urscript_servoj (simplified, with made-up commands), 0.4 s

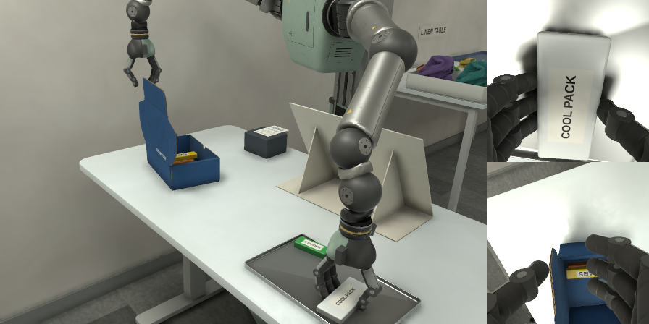R joints 115 24 -124 79 -71 27 -45, 623 -201 1016, 0 0 -100, -99 -13 0, 34, tips 0 -27 145, 23 25 146, 0 25 147, -23 25 147. L joints 77 73 -121 47 -53 25 12, 371 752 772, 0 0 -100, -47 88 0, 51, tips 0 35 145, 23 -34 146, 0 -34 147, -23 -34 146. Torso joints 747. Base. Camera 822 1363 1361, -32 -87 -38, -94 34 2
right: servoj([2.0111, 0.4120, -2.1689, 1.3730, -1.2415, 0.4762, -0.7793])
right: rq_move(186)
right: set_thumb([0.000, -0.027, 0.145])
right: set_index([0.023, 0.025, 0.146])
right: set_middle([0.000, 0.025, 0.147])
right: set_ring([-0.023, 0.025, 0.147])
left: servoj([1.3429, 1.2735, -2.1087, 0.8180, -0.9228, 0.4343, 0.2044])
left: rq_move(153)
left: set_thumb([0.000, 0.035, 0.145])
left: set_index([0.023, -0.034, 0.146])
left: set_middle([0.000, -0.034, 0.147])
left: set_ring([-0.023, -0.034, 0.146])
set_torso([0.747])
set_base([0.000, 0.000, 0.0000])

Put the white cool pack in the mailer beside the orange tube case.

right: servoj([2.0115, 0.4131, -2.1688, 1.3742, -1.2415, 0.4759, -0.7792])
right: rq_move(187)
right: set_thumb([0.000, -0.027, 0.144])
right: set_index([0.023, 0.024, 0.146])
right: set_middle([0.000, 0.025, 0.146])
left: servoj([1.3665, 1.2882, -2.1057, 0.8382, -0.9440, 0.4140, 0.1958])
left: rq_move(183)
left: set_thumb([0.000, 0.017, 0.141])
left: set_index([0.023, -0.024, 0.145])
left: set_middle([0.000, -0.023, 0.145])
left: set_ring([-0.023, -0.024, 0.145])
set_base([0.000, 0.000, -0.0001])
